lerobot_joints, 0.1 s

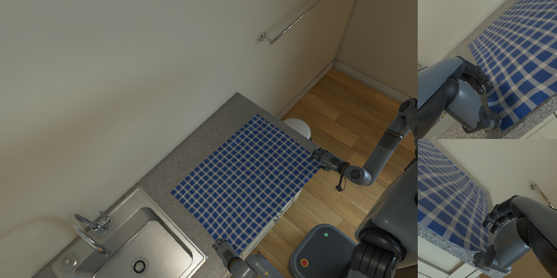R joints 39 63 -106 128 -34 -89 118, 403 -157 934, 43 -13 -89, 90 -5 44, 46, tips 17 15 123, 26 78 124, 6 78 124, -15 78 121. L joints -25 40 14 116 51 -50 -10, 446 456 942, 14 -3 -99, -98 12 -14, 46, tips 17 -15 123, 26 -78 125, 6 -78 125, -15 -78 121. Torso joints 782. Camera 250 567 2276, 42 -30 -86, -71 -70 -11
{"right_j1.pos": 38.9, "right_j2.pos": 62.9, "right_j3.pos": -106.3, "right_j4.pos": 127.5, "right_j5.pos": -34.1, "right_j6.pos": -88.5, "right_j7.pos": 117.6, "right_grip.pos": 48, "right_thumb_x.pos": 16.9, "right_thumb_y.pos": 15.3, "right_thumb_z.pos": 123.2, "right_index_x.pos": 26.4, "right_index_y.pos": 78.0, "right_index_z.pos": 124.3, "right_middle_x.pos": 5.6, "right_middle_y.pos": 78.2, "right_middle_z.pos": 124.2, "right_ring_x.pos": -15.3, "right_ring_y.pos": 77.7, "right_ring_z.pos": 121.2, "left_j1.pos": -25.1, "left_j2.pos": 40.0, "left_j3.pos": 13.7, "left_j4.pos": 116.3, "left_j5.pos": 51.2, "left_j6.pos": -49.7, "left_j7.pos": -9.6, "left_grip.pos": 48, "left_thumb_x.pos": 16.5, "left_thumb_y.pos": -15.0, "left_thumb_z.pos": 123.4, "left_index_x.pos": 26.4, "left_index_y.pos": -77.9, "left_index_z.pos": 124.5, "left_middle_x.pos": 5.6, "left_middle_y.pos": -78.0, "left_middle_z.pos": 124.7, "left_ring_x.pos": -15.4, "left_ring_y.pos": -78.3, "left_ring_z.pos": 120.9, "t1.pos": 781.9}

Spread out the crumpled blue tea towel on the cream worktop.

{"right_j1.pos": 38.9, "right_j2.pos": 62.9, "right_j3.pos": -106.3, "right_j4.pos": 127.5, "right_j5.pos": -34.1, "right_j6.pos": -88.5, "right_j7.pos": 117.6, "right_grip.pos": 49, "right_thumb_x.pos": 17.0, "right_thumb_y.pos": 15.2, "right_thumb_z.pos": 123.3, "right_index_x.pos": 26.3, "right_index_y.pos": 78.2, "right_index_z.pos": 123.9, "right_middle_x.pos": 5.6, "right_middle_y.pos": 78.2, "right_middle_z.pos": 124.2, "right_ring_x.pos": -15.1, "right_ring_y.pos": 78.5, "right_ring_z.pos": 121.5, "left_j1.pos": -25.1, "left_j2.pos": 40.0, "left_j3.pos": 13.7, "left_j4.pos": 116.4, "left_j5.pos": 51.2, "left_j6.pos": -49.7, "left_j7.pos": -9.5, "left_grip.pos": 48, "left_thumb_x.pos": 16.4, "left_thumb_y.pos": -15.2, "left_thumb_z.pos": 123.4, "left_index_x.pos": 26.1, "left_index_y.pos": -78.4, "left_index_z.pos": 124.9, "left_middle_x.pos": 5.6, "left_middle_y.pos": -78.7, "left_middle_z.pos": 124.3, "left_ring_x.pos": -15.0, "left_ring_y.pos": -77.5, "left_ring_z.pos": 120.8, "t1.pos": 781.9}
